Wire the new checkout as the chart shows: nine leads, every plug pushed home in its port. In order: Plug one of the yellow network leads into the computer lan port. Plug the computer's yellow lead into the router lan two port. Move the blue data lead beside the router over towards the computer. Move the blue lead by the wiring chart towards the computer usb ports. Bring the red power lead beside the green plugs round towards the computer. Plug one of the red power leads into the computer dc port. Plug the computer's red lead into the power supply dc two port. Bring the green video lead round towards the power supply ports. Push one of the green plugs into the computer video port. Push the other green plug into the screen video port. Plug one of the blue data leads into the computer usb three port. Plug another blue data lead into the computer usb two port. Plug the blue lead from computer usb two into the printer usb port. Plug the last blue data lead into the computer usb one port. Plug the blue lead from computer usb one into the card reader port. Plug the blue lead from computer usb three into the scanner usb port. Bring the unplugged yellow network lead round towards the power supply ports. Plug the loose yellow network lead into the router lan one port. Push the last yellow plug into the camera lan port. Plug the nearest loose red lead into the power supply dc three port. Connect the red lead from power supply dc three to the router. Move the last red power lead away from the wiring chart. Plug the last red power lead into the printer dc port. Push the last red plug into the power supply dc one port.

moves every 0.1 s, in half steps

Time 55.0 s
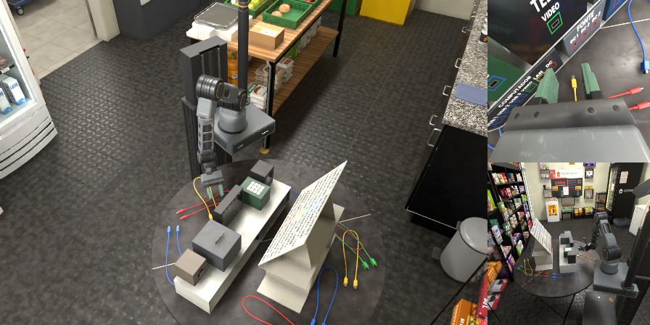C545 R472845543527550418405501469044e465738602

hold
R500498500500500500496
hold
hold
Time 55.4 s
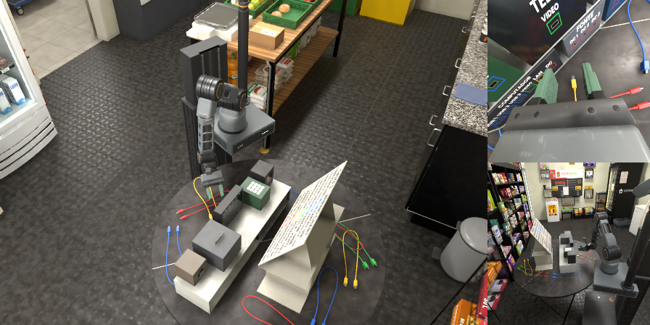C545 R472845543527550418405501469044e465738602

R500500500500500500506
hold
hold
R504518499
R511538498500500502495
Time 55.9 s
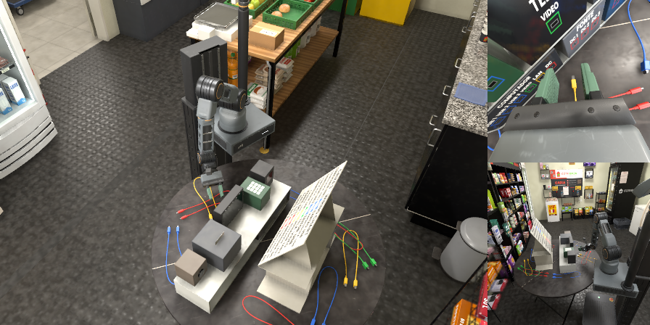C545 R472847543527550418405501469040e465739601

R513550494
R513554492500500500494
R511556494500500500504
R507554495
